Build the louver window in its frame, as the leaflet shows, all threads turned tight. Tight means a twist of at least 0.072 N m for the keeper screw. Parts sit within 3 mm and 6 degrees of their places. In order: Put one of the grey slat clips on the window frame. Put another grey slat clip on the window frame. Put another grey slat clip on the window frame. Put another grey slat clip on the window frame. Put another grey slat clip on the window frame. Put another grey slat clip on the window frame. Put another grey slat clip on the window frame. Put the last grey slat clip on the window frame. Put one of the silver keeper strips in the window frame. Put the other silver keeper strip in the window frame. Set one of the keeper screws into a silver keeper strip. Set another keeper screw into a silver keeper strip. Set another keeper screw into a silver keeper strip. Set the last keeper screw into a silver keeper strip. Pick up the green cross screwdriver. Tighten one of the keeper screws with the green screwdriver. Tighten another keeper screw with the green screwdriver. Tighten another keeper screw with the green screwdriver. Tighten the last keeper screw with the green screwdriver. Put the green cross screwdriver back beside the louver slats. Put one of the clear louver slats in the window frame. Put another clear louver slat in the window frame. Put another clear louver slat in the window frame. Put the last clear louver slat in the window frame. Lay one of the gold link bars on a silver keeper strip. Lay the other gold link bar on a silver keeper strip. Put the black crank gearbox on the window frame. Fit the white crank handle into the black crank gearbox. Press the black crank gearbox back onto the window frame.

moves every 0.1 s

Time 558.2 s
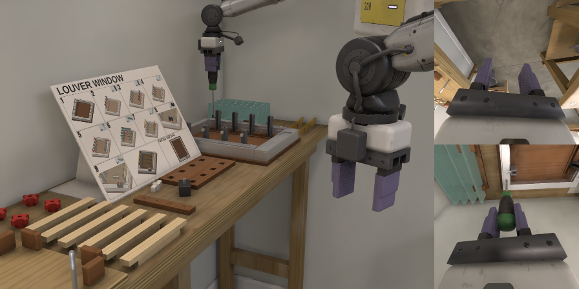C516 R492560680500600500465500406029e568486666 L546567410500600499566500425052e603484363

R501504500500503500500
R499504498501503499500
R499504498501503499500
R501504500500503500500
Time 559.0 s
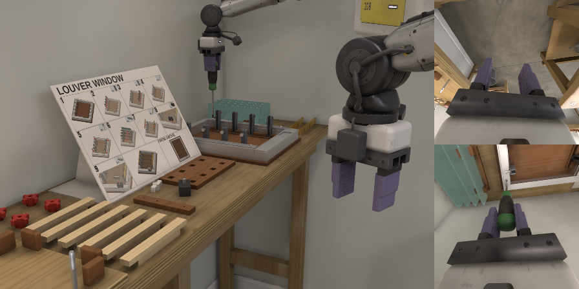C516 R492560680500600500458500409029e568487666 L546567410500600499566500425052e603484363

R501504500500502500500
hold
R501504498501502500500
hold
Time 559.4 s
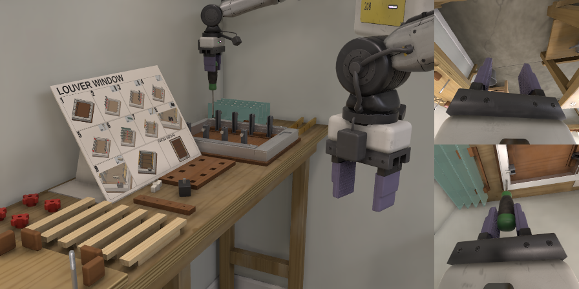C516 R492560680500600500456500410029e568487666 L546567410500600499566500425052e603484363

R501504500500502500500
hold
hold
R501504499
hold
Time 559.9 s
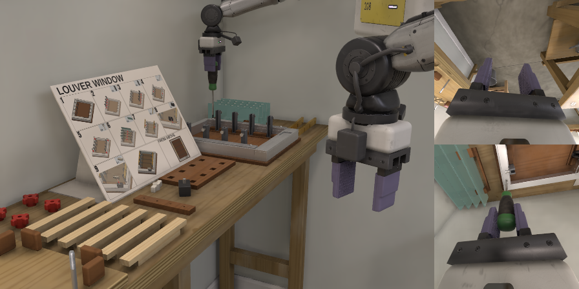C516 R492560680500600500455500411029e568487666 L546567410500600499566500425052e603484363

hold
R501504500500501500500
R501504500500502500500
R501504498501504500500
R501504498501507500500
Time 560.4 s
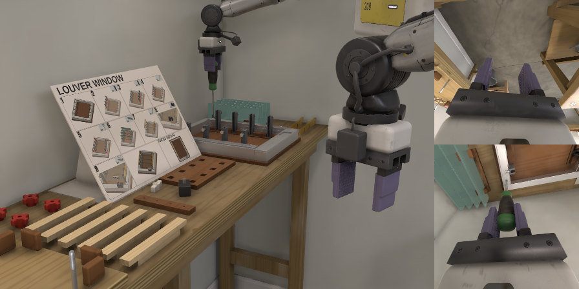C516 R492560680500600500452500412029e568487666 L546567410500600499566500425052e603484363

R501504499500508500500
R501504499500508500500
R501504499500507500500
R501504499500505500500
